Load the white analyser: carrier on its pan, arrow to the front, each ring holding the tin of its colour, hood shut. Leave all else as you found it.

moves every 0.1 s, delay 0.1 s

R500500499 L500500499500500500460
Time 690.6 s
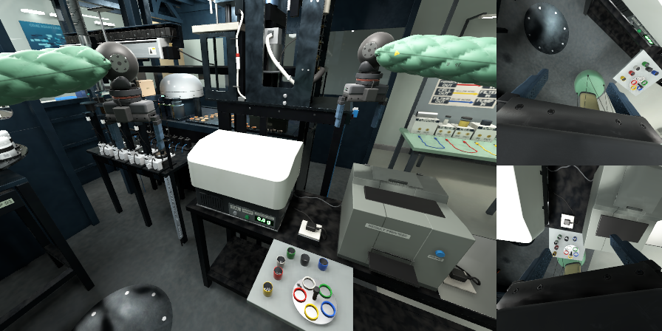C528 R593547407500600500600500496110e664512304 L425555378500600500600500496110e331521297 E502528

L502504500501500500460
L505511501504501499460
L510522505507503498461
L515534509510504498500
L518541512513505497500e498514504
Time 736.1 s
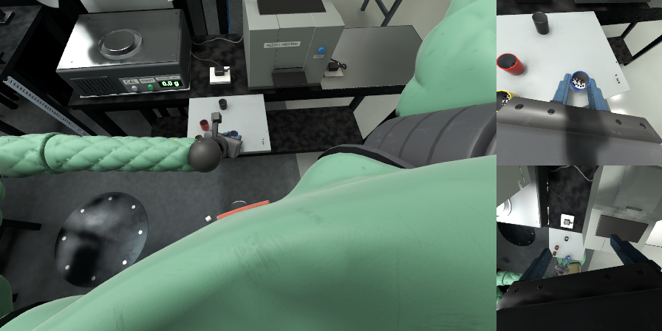C566 R490534436500600500589500547110e603498383 L491646342529567569592500462031e352593293 E472566

hold
L500506499
L500512499
L499513499
L499510498
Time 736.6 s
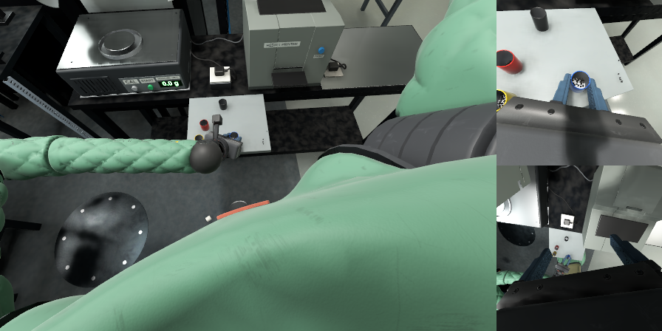C566 R490534436500600500589500547110e603498383 L491649343529567569592500462031e352596291 E472566

L500506498
L500502499500501501515
hold
L500500499500500500500
hold
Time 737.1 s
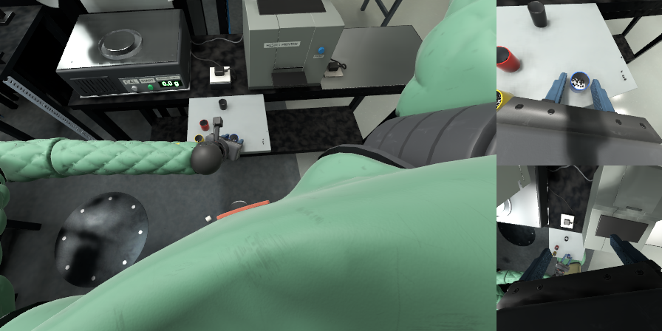C566 R490534436500600500589500547110e603498383 L491651342529567568592500461046e352596291 E472566

hold
L499495498498500501500e500489506
L499489496495501502500e500480511
L500482495491501504500e501470518
L501478494488502506500e505461524
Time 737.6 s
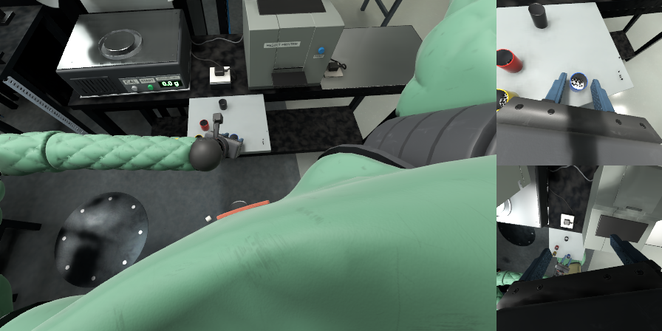C566 R490534436500600500589500547110e603498383 L491647342528572564592500460046e353592294 E472566

L508483494486503507500e513463529
L516492495485504507500e523469533
L521499497485504508500
L524501498485504508500
L524503497485504508500
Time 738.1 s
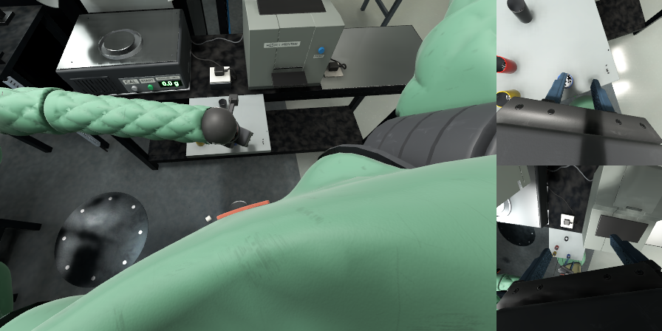C566 R490534436500600500589500547110e603498382 L499641340520589541589501454046e362575310 E472566

L524503496485504508500
L523503497486504508500
L523504498486504508478
L520507500486503508500e535494521
L517508501487501507500
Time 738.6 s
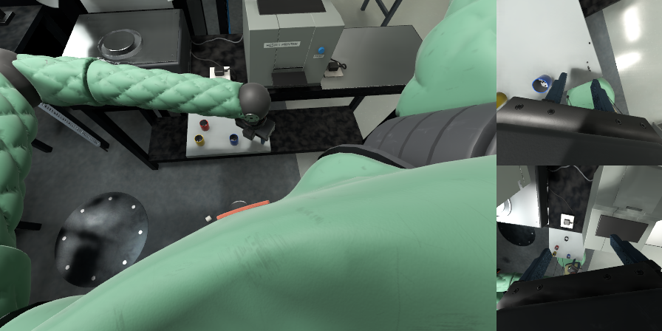C566 R490534435500600500589500547110e603498382 L512643339507599513585501447046e382569325 E472566

L512506501490500505500
L508505500494500503500
L502503499497500502500
L501502499
hold
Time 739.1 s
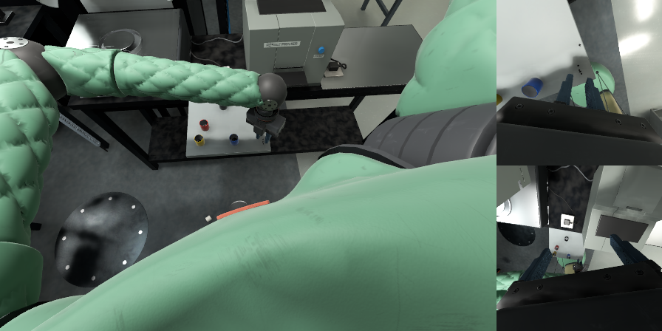C566 R490533435500600500589500547110e603498382 L516646339500600500585500447024e394569331 E472566

hold
L499501499
hold
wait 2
L500507502
L501514504501501499500
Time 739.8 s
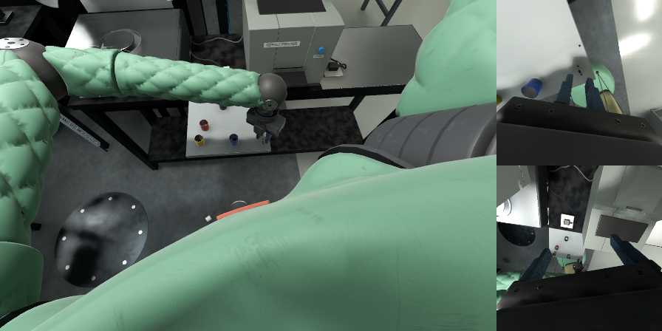C566 R490533435500600500589500547110e603498382 L516646340500600500585500447024e394569331 E472566

L501516504
L500515503
L500510501
hold
hold
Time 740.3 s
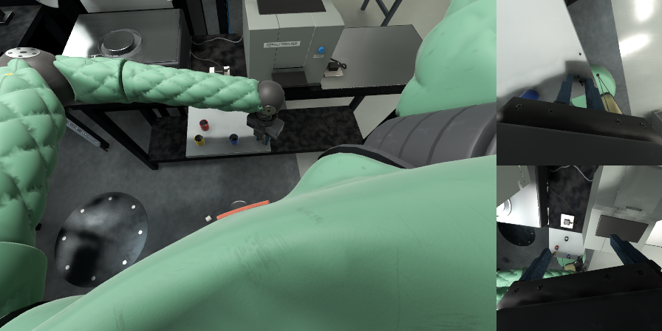C566 R490533435500600500589500547110e603498382 L517653342500600500584500446024e394574330 E472566

hold
hold
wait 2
L500501498
hold
L499501499
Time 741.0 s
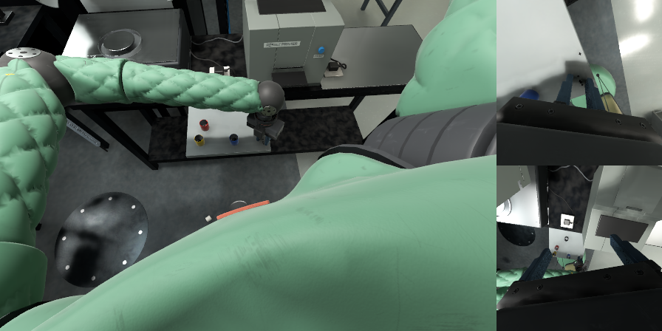C566 R490533435500600500589500547110e603498382 L517653341500600500584500446024e394574330 E472566

L499502499
hold
L500502499
hold
hold
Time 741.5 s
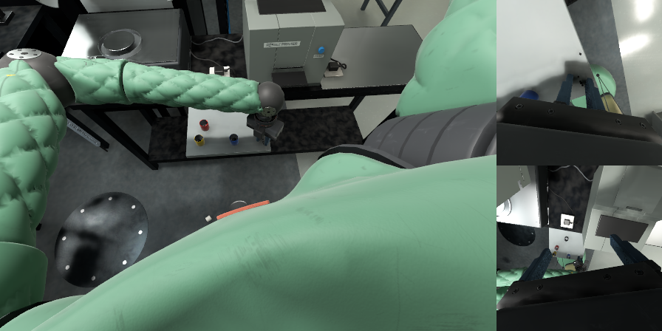C566 R490533435500600500589500547110e603498382 L517654341500600500584500446024e394574330 E472566

L500502498
hold
L500500499
hold
hold
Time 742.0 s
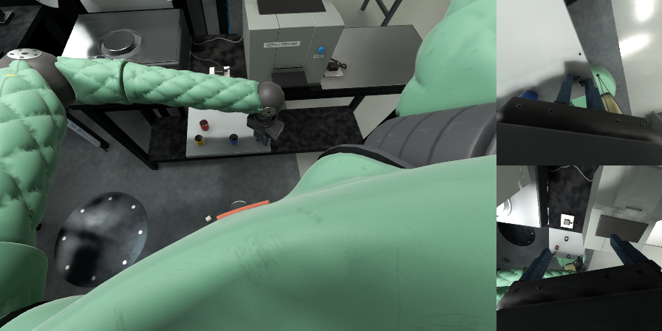C566 R490533435500600500589500547110e603498382 L517654341500600500584500446024e394574330 E472566

hold
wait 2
L500501499500500500497
hold
hold
L499500499500500500497
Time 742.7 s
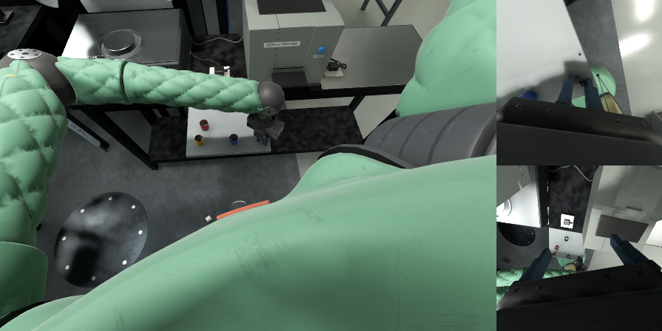C566 R490533435500600500589500547110e603498382 L517654341500600500584500446021e394574330 E472566

hold
L500500499500500500497
hold
L500501499500500500497
hold
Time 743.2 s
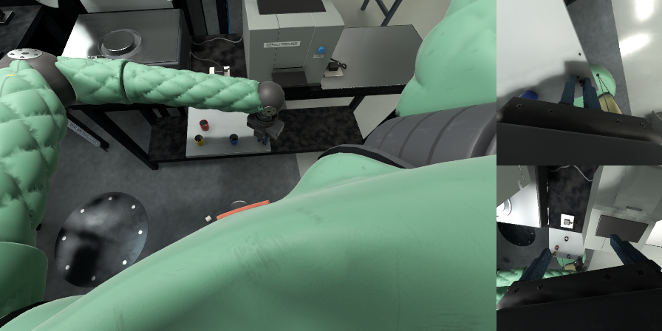C566 R490533435500600500589500547110e603498382 L517654341500600500584500446012e394574330 E472566

L499500499501500500497
hold
L500500498500500500497
L500501498
L500501499500500500497
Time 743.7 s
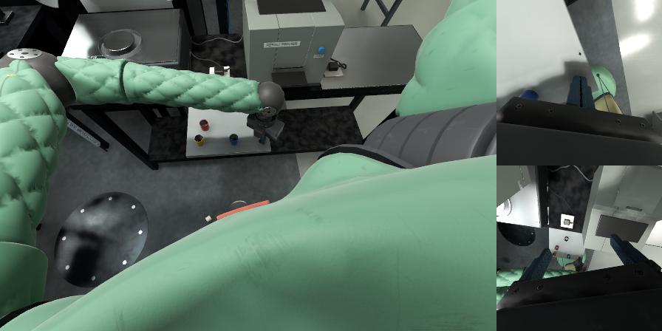C566 R490533435500600500589500547110e603498382 L517654341500600500584500446001e394574330 E472566

hold
hold
hold
hold
hold
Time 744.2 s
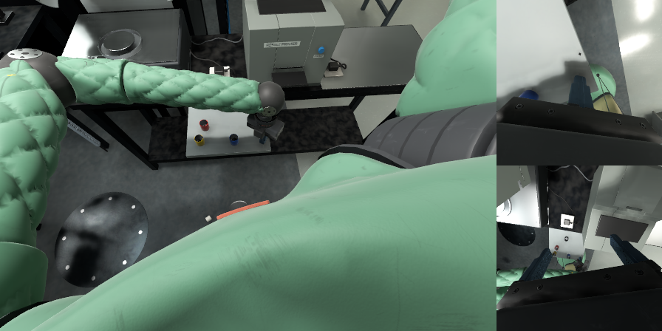C566 R490533435500600500589500547110e603498382 L517654341500600500584500446000e395574330 E472566

hold
hold
hold
hold
hold
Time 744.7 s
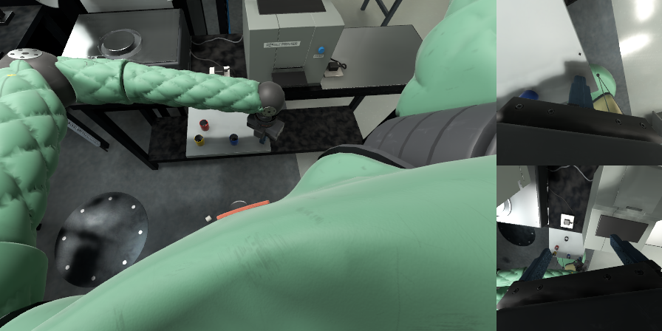C566 R490533435500600500589500547110e603498382 L517654341500600500584500446000e395574330 E472566

hold
hold
hold
hold
L500495500
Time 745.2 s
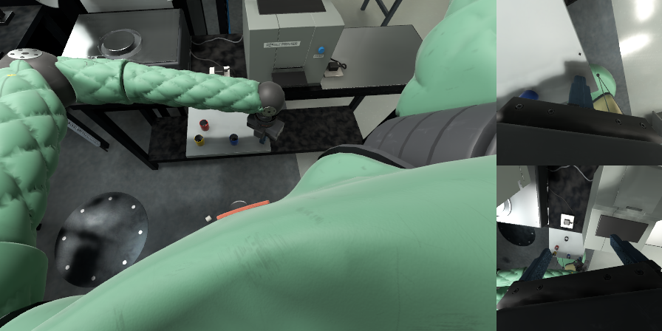C566 R490533435500600500589500547110e603498382 L517654341500600500584500446000e395574330 E472566

L501490500
L501487500
L500488500
L500493500
L500499500
